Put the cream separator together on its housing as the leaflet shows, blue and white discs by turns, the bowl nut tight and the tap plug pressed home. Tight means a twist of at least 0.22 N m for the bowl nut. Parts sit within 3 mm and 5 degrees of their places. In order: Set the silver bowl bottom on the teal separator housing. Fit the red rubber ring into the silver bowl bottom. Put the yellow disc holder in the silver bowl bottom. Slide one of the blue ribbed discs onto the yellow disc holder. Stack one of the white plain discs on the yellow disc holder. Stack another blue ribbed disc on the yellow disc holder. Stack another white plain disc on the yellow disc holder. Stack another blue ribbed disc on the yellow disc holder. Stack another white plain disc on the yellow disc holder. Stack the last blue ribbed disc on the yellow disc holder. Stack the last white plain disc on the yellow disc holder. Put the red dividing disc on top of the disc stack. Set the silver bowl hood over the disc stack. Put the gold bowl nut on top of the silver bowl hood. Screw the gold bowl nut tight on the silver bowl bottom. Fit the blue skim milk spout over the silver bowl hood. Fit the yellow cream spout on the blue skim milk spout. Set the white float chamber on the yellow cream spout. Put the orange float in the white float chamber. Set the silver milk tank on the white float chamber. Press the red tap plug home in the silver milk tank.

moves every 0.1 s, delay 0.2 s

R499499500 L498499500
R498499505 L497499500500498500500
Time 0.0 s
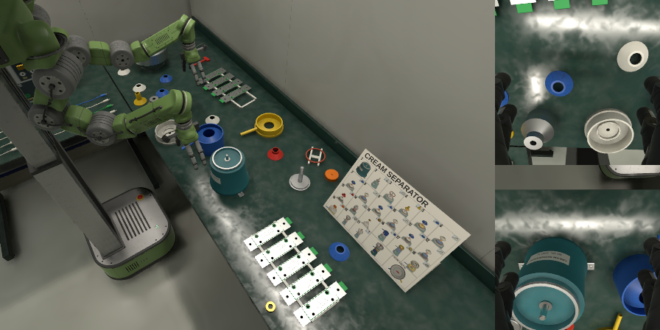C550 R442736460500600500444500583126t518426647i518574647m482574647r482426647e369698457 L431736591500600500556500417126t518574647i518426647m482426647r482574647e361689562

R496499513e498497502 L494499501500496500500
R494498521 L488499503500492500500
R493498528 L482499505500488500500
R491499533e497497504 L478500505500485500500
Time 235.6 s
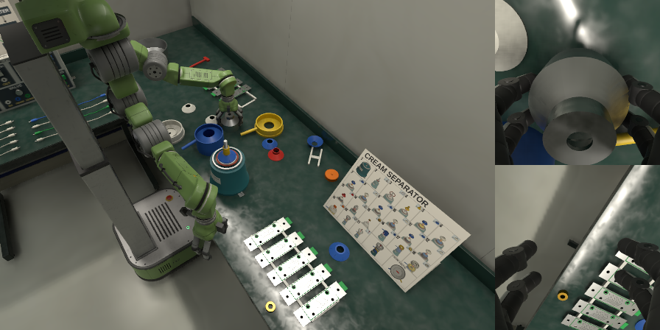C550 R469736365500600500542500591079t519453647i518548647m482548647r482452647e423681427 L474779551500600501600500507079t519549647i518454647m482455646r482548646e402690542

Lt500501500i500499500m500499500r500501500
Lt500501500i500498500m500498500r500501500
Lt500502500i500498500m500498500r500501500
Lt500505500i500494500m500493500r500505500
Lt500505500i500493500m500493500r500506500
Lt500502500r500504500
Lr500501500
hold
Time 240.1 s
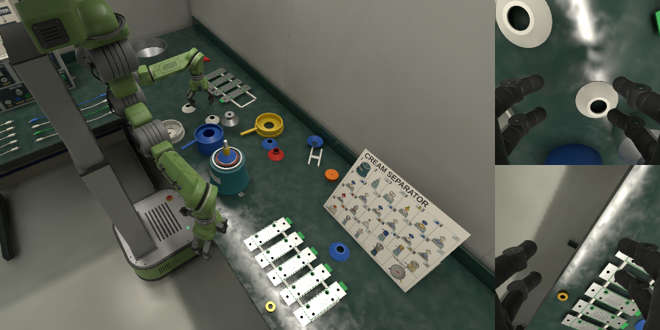C550 R469736365500600500542500591079t519453647i518548647m482548647r482452647e424681427 L437766575501600500597499524065t519541642i518460642m482460642r482540642e366704544

L476511514500497500500
L476512514501497500500
L475513514501497500500
L477512515500497500500
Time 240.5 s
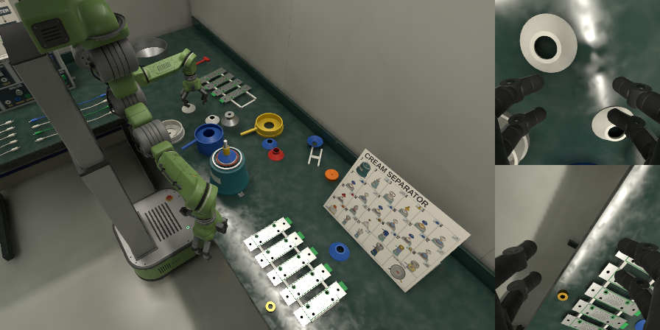C550 R469736365500600500542500591079t519453647i518548647m482548647r482452647e424681427 L427771581501600500596500528065t519541642i518460642m482460642r482540642e360705543

L480511512500497500500
L484508509
L491504505501499500500
L496501502
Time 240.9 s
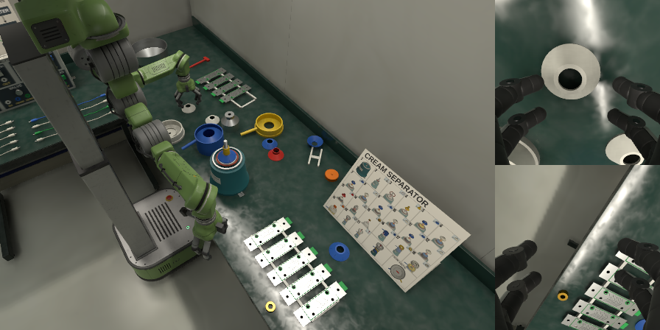C550 R469736365500600500542500591079t519453647i518548647m482548647r482452647e424681426 L418776586501600500595500532065t519541642i518460642m482459642r482540642e356706542

hold
hold
hold
L499500500
L500500500
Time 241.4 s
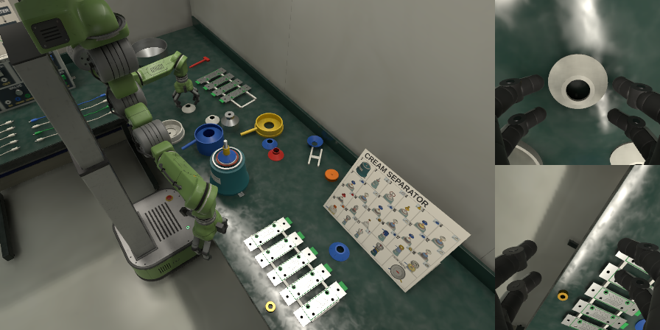C550 R469736365500600500542500591079t519453647i518548647m482548647r482452647e424681427 L416777587500600501594499533065t519541642i518460642m482459642r482540642e354707541

hold
hold
L499500500
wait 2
L499504500
L499509501
L498512501
L498511502500500500500
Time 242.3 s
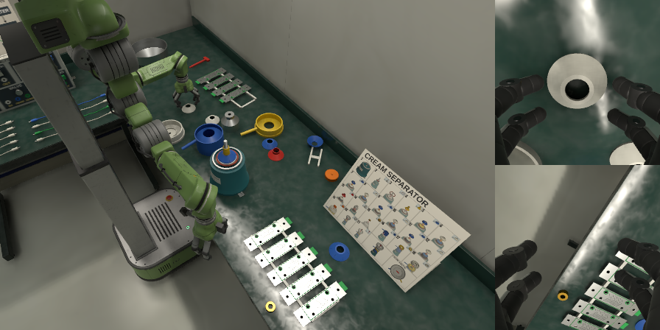C550 R469736365500600500542500591079t519453647i518548647m482548647r482452647e424681427 L416778587500600501594499533065t519541642i518460642m482459642r482540642e355707541

L498510502
L499508501
L499506500
L499504501500500500500
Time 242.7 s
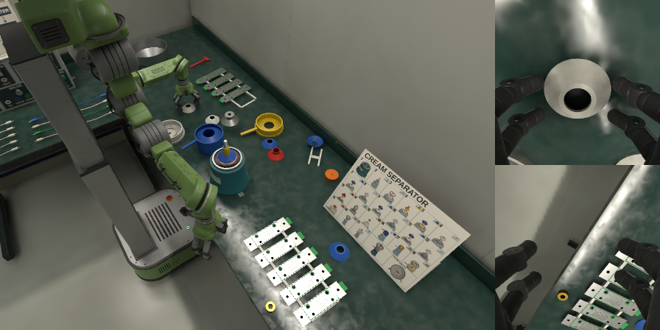C550 R469736365500600500542500591079t519453647i518548647m482548647r482452647e424681427 L416782588500600500594500533065t519541642i518460642m482459642r482540642e355707542

L499503501
L500503500
L499504500
L499504500
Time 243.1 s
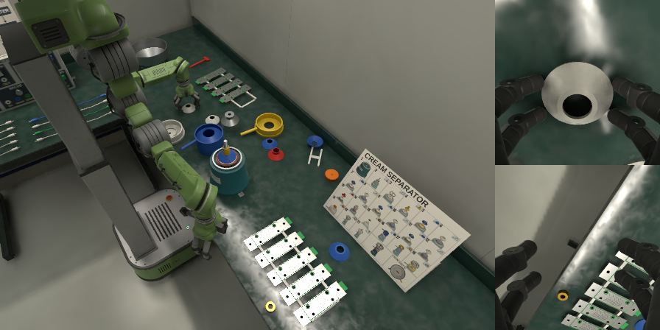C550 R469736365500600500542500591079t519453647i518548647m482548647r482452647e424681427 L416784588500600500594500533065t519541642i518460642m482459642r482540642e356707542

L498504500
hold
hold
Lt500496495i500504495m500504495r500497495
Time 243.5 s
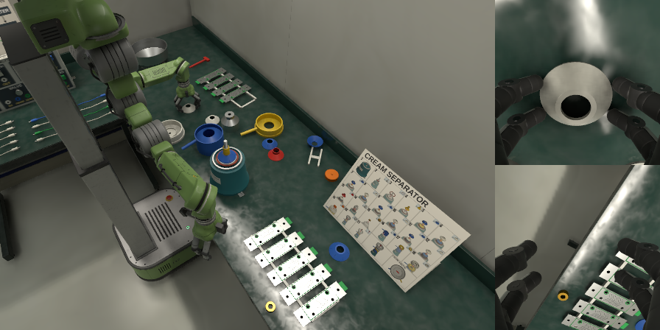C550 R469736365500600500542500591079t519453647i518548647m482548647r482452647e424681427 L416785588500600500594500533065t519541642i518459642m482459642r482540642e356707543

L498504500t500496500i500505500m500505500r500496500
Lt500494499i500509499m500509499r500491499
Lt500495500i500508499m500508499r500492499
Lt500497499i500506499m500506499r500494499
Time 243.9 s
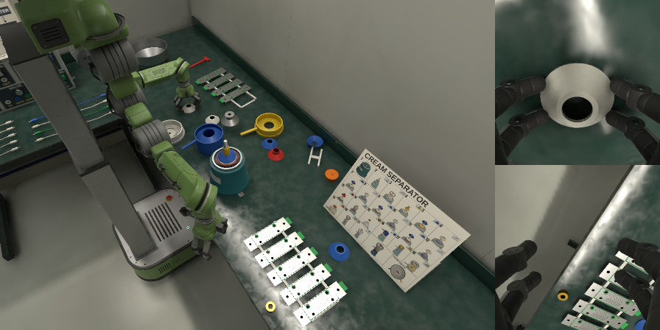C550 R469736365500600500542500591079t519453647i518548647m482548647r482452647e424681427 L416785588500600500594500533059t519537640i518462640m482463640r482537640e356707543

Li500506499m500506499r500493499
Lt500497500i500507499r500492499
Lm500506499
hold
L498500500
L498497500t500497499r500492498
L500493500
L502491499
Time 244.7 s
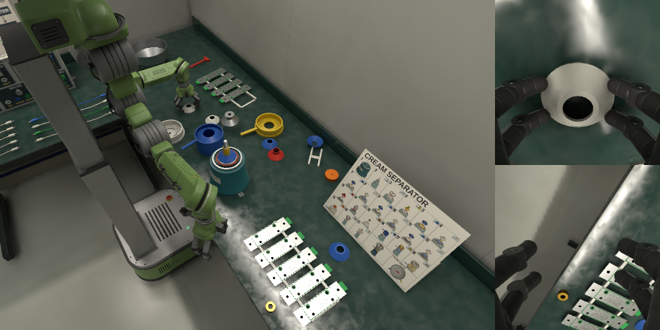C550 R469736365500600500542500591079t519453647i518548647m482548647r482452647e424681427 L416785588500600501594500533055t519535640i518464640m482465640r482537640e356707542

L505489496500501500500
L511487492500502500500
L515486489499502500500
L517486488499502500500
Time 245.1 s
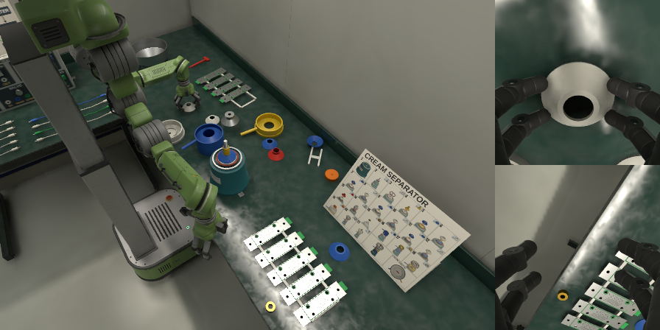C550 R469736365500600500542500591079t519453647i518548647m482548647r482452647e424681427 L417782587500600500594500533055t519535640i518464640m482465640r482537640e356707542

L517486488500503500500
L519487488500503500500
L519488488499503500500t500498500
L520489488499503500500
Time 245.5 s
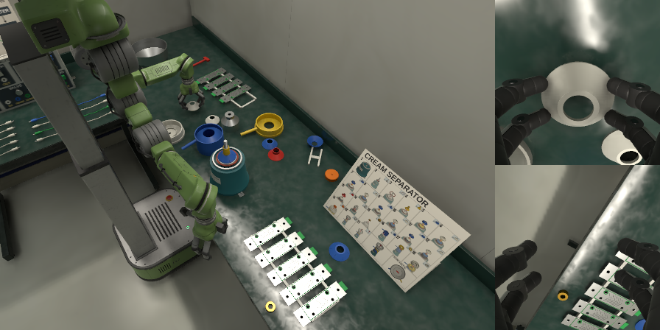C550 R469736365500600500542500591079t519453647i518548647m482548647r482452647e424681427 L424776582500600500596500529055t519535640i518464640m482465640r482537640e359706543

L522489487499504499500
L523490486500505499500
L523490485500505500500
L523491485500505500500
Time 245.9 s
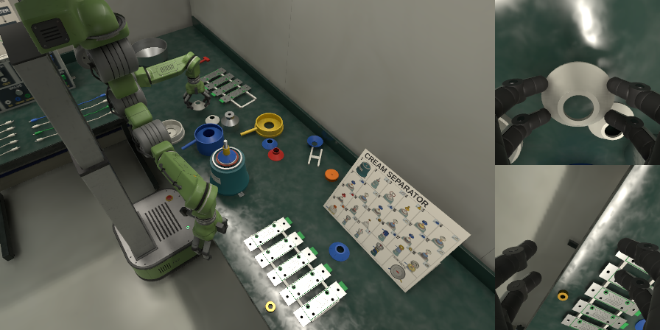C550 R469736365500600500542500591079t519453647i518548647m482548647r482452647e424681427 L433772577500600500597500525055t519535640i518464640m482465640r482537640e364705544

L524491485499504499500
L524491485499504499500
L523491485500505500500
L522491486500505500500
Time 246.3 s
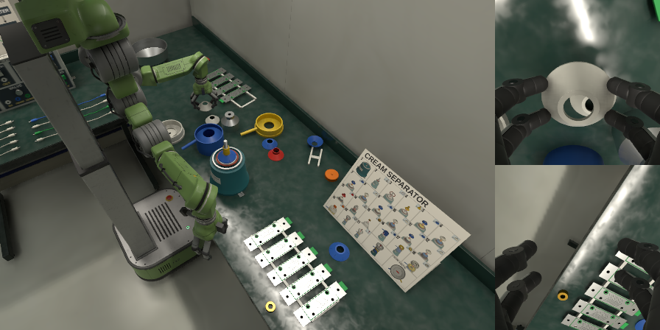C550 R469736365500600500542500591079t519453647i518548647m482548647r482452647e424681427 L444768571500600500598500518055t519535640i518464640m482465640r482537640e371703545

L522491486500505499500
L523492485499505499500
L522494486499504500500
L520495487
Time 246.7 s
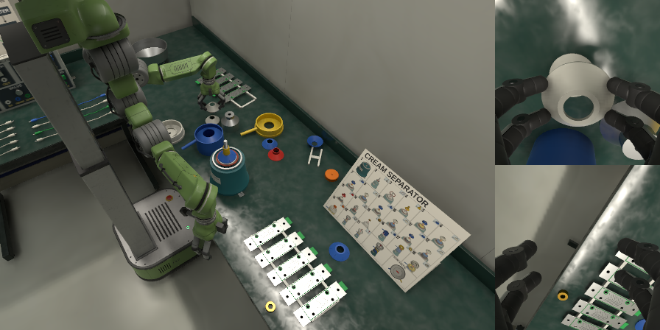C550 R469736365500600500542500591079t519453647i518548647m482548647r482452647e424681427 L454765565500600500599500511055t519535640i518464640m482465640r482537640e379700545

L517496488500501499500
L516497488
L516498489
L517498489
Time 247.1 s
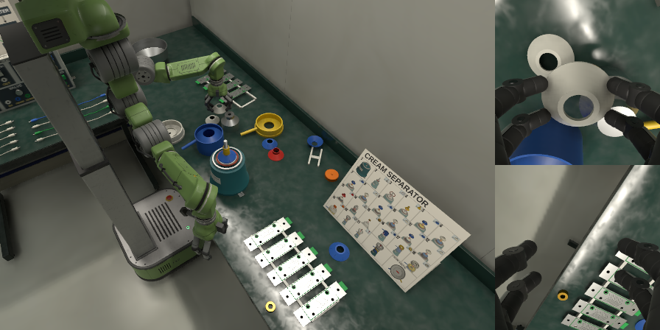C550 R469736365500600500542500591079t519453647i518548647m482548647r482452647e424681427 L463763559499600500600501507055t519535640i518464640m482465640r482537640e387697544

L516499489
L517499488
L514501491
L508503494
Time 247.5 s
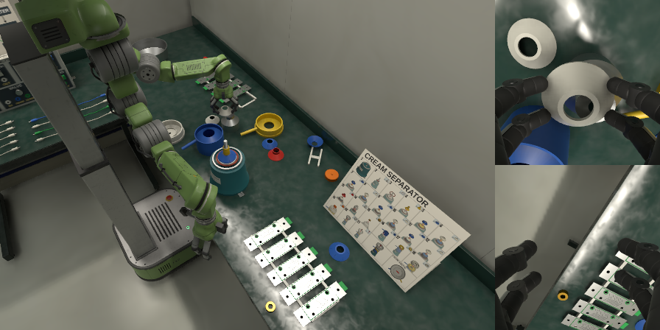C550 R469736365500600500542500591079t519453647i518548647m482548647r482452647e423681427 L470763554500600500600500507055t519535640i518464640m482465640r482537640e394693543

L502505497
L500506499
L499507500
L499508500
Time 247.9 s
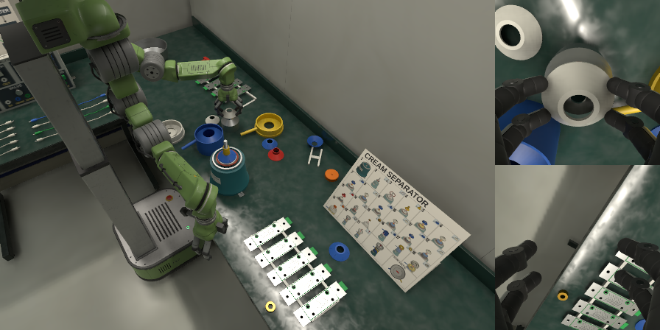C550 R470736365500600500542500591079t519453647i518548647m482548647r482452647e423681427 L474764551500600500600500507055t519535640i518464640m482465640r482537640e399691542

L499506501
L499502501
hold
hold
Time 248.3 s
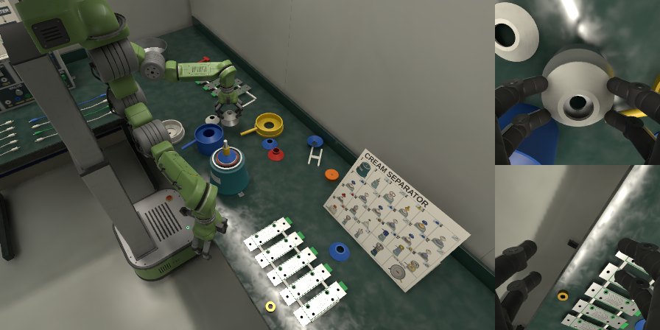C550 R469736365500600500542500591079t519453647i518548647m482548647r482452647e423681427 L475767551500600500600500507055t519535640i518464640m482465640r482537640e399691542

hold
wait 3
L498497500t500499499i500504499m500503499r500496499
L498495500t500501500i500501500m500501500r500499500
Lt500501502i500499502m500499502r500501502
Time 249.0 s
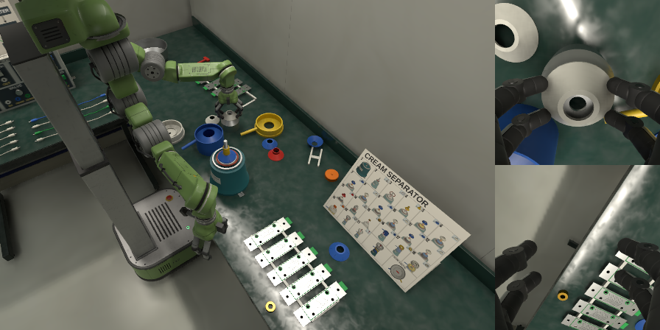C550 R469736365500600500542500591079t519453647i518548647m482548647r482452647e423681427 L475767551500600500600500507055t519535640i518464640m482465640r482537640e399691542

Li500498503m500498503r500502503
Lt500504506i500495506m500495506r500505506
Lt500508506i500493505m500492505r500507505
Lt500507504i500494503
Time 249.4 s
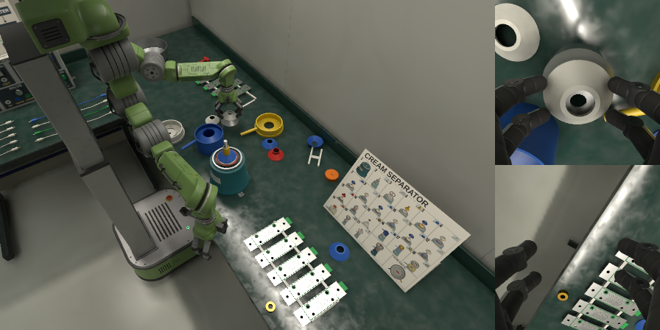C550 R469736365500600500542500591079t519453647i518548647m482548647r482452647e423681427 L474766551500600500600500507058t519536642i518462642m482463642r482539642e399691542

Lt500505501m500496501
Li500498500
L499502500m500498500
L499505501
L499506501
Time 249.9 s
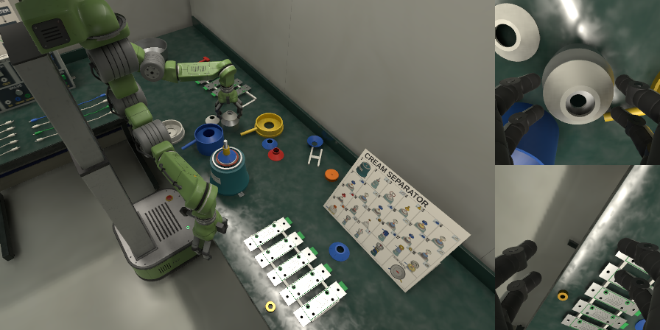C550 R469736365500600500542500591079t519453647i518548647m482548647r482452647e423681427 L474766551500600500600500507074t519545647i518455646m482456646r482545646e399691542

L499506501
L498507500
L498506500
L499503500
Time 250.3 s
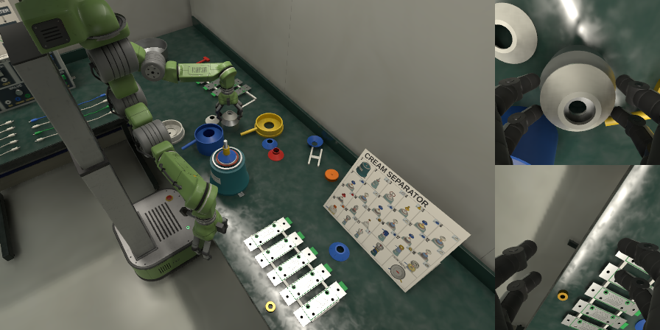C550 R469736365500600500542500591079t519453647i518548647m482548647r482452647e423681427 L475769551500600500600500507074t519545647i518455646m482455646r482545646e400691542

hold
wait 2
Lt500495495i500505494m500505495r500495494
hold
Lt500495493i500505493m500506493r500495493
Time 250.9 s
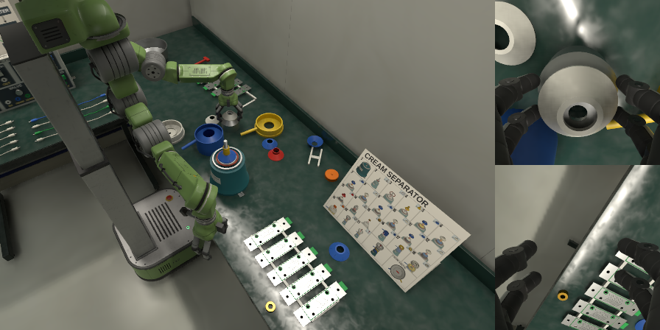C550 R469736365500600500542500591079t519453647i518548647m482548647r482452647e423681427 L475771551500600500600500507074t519545647i518455646m482455646r482545646e400691543

Lt500497499i500503500m500503500r500497500
Lt500497500i500504500m500504500r500496500
Li500505500m500504500r500496500
hold
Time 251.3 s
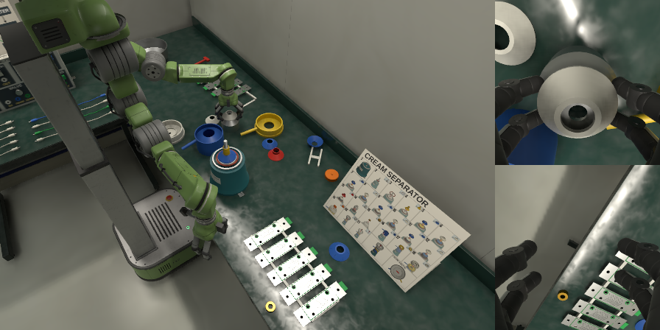C550 R469736365500600500542500591079t519453647i518548647m482548647r482452647e423681427 L475771551500600500600500507062t519539641i518461641m482462641r482538641e400691543

Lt500499499
Li500501499m500501499r500498499
Li500501499
Lt500499499
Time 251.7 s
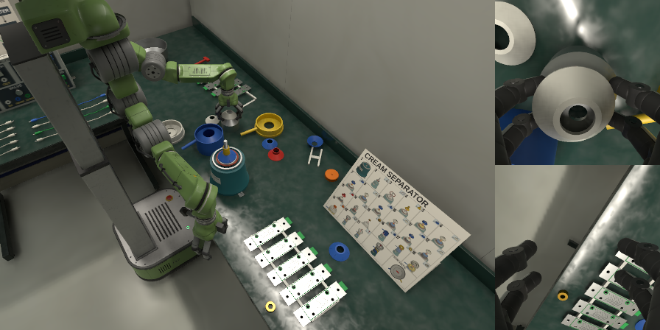C550 R469736365500600500542500591079t519453647i518548647m482548647r482452647e423681427 L475771551500600500600500507055t519536641i518465640m482465640r482535640e400691543

L499498500i500501499m500500499r500499499
L499495500
L499494500t500500499i500501499m500501499r500499499
Lt500499499i500501499m500501499r500499499
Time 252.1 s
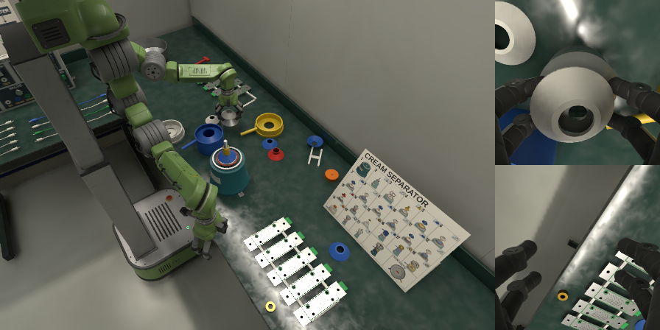C550 R469736365500600500542500591079t519453647i518548647m482548647r482452647e423681427 L475771551500600499600500507053t519535640i518467639m482466639r482534639e400691542

Lm500501499r500499499
Lt500499499i500500499m500500499r500499499
Li500500499m500500499r500499499
Lt500500499i500501499m500500499r500500499
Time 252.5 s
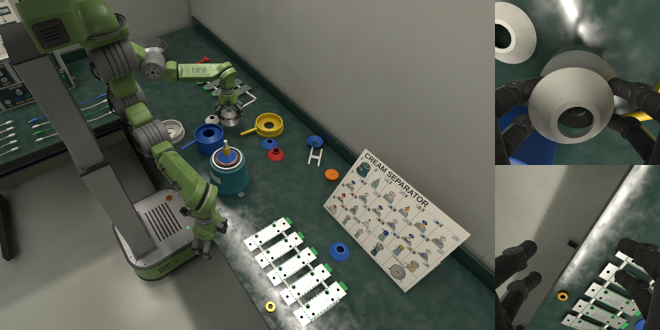C550 R469736365500600500542500591079t519453647i518548647m482548647r482452647e423681427 L475769551500600500600500507051t519535639i518468638m482467638r482533638e400691542

Lt500500499i500501499m500501499r500500499
Lt500500495i500498496m500499496r500502496
Lt500499498i500500499m500500499r500500499
L498497500t500500498i500498498m500498498r500502498
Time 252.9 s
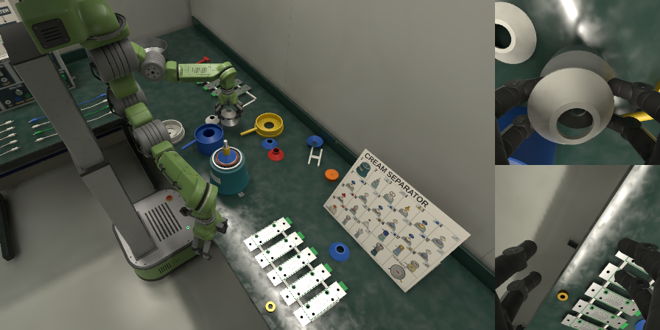C550 R469736365500600500542500591079t519453647i518548647m482548647r482452647e423681427 L475769551500600500600500507050t519534637i518468636m482468637r482532636e400691542

L498493500t500499500i500501500m500501500r500499500
L499490500i500502499m500502499r500498499
L499488499i500500499m500500499r500500499
L500488497t500499499i500502499m500502499r500498499
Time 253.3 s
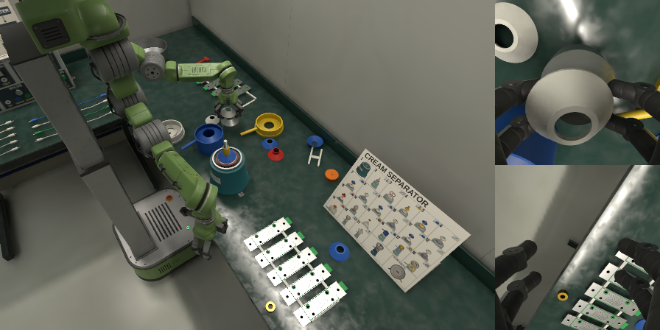C550 R469736365500600500542500591079t519453647i518548647m482548647r482452647e423681427 L474768551500600500600500507050t519533634i518467634m482467635r482533634e399691542

L501489495
L503489492i500501499m500501499
L505487488m500500499r500500499
L505487486i500499500m500499500
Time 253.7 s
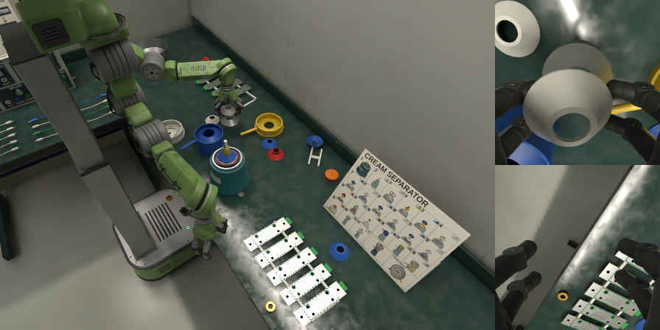C550 R469736365500600500542500591079t519453647i518548647m482548647r482452647e423681427 L475763550500600500600500507047t519532633i518469633m482469634r482531633e399691542

L505487485t500501500m500498500r500501500
L506487485i500498500
L506488485r500501500
L505488486t500501500i500498500m500498500r500502500
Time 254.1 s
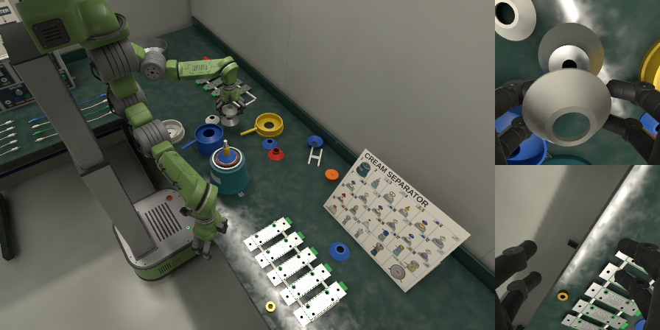C550 R469736365500600500542500591079t519453647i518548647m482548647r482452647e423681427 L478758544500600500600500507048t519533633i518468633m482468633r482531633e401689540

L504488486r500502500
L505488486
L505488486
L504488486
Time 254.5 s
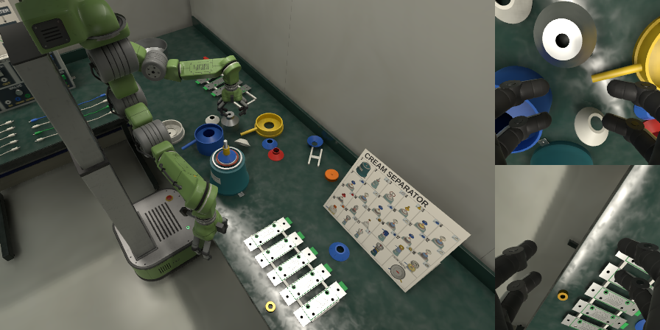C550 R469736365500600500542500591079t519453647i518548647m482548647r482452647e423681427 L481754538500600500600500507051t519534633i518467633m482467633r482533633e403687537

L503489487
L502492491
hold
L499498499
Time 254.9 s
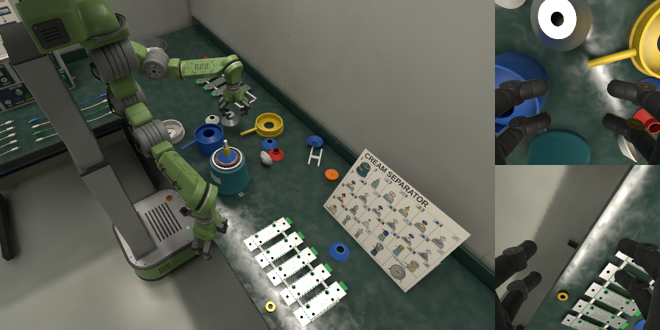C550 R469736365500600500542500591079t519453647i518548647m482548647r482452647e423681427 L483749532500600500600500507051t519534633i518467633m482466633r482533633e405684535

hold
hold
hold
hold
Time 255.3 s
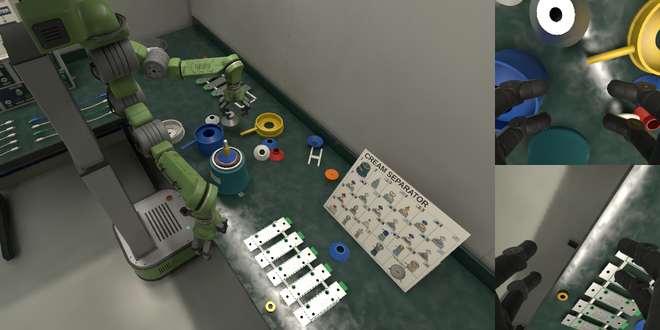C550 R469736365500600500542500591079t519453647i518548647m482548647r482452647e423681427 L483749532500600500600500507051t519534633i518467633m482466633r482533633e406684534

hold
hold
hold
hold
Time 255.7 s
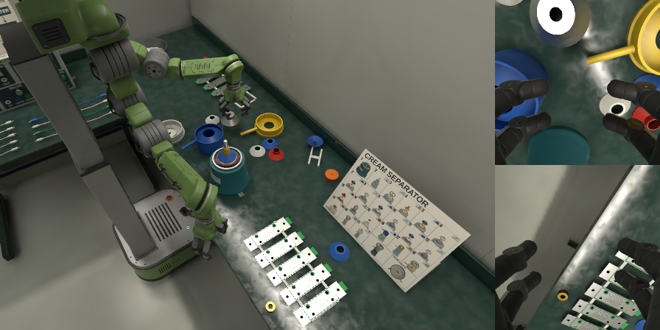C550 R469736365500600500542500591079t519453647i518548647m482548647r482452647e423681427 L483749531500600500600500507051t519534633i518467633m482466633r482533633e406684534

B502502500
B508509500
B518520500
B529532500
B536540500
